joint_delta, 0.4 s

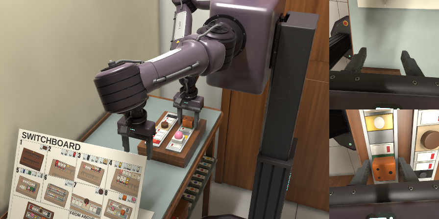R joints 83 20 -127 122 -59 -26 96, 250 -82 96, 0 0 -100, 100 1 0, 56. L joints 97 71 -123 134 -69 -17 -120, 294 260 180, 0 0 -100, 100 2 0, 70. Torso joints 844. Base. Camera -171 1081 935, 35 -77 -53, -91 -40 -1

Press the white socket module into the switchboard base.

R475402541440462525559500 L494497497495508494496500 T504
